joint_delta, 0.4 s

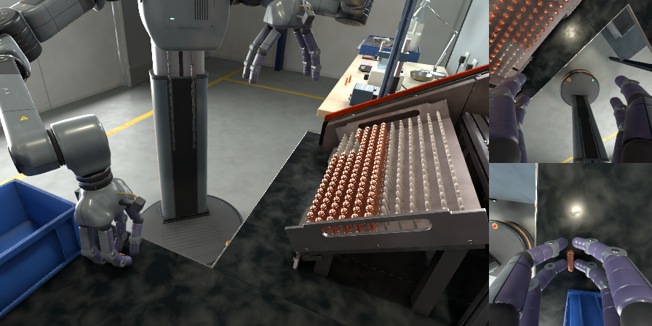R joints 56 47 -69 67 -104 71 -127, 696 -279 21, 8 11 -99, 80 -60 0, 7, tips 22 -14 176, 22 13 176, -22 15 176, -22 -15 176. L joints 78 54 -65 109 -92 106 -36, 512 154 340, 0 0 -100, 0 -100 0, 151, tips 22 88 176, 22 -88 176, -22 -88 176, -22 88 176. Torso joints 760. Camera 1220 -228 546, -79 33 -51, 35 93 7

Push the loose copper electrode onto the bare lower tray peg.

R499500500499501499499493t500506500i500494500m500499500r500501500 L500499500499500500500500
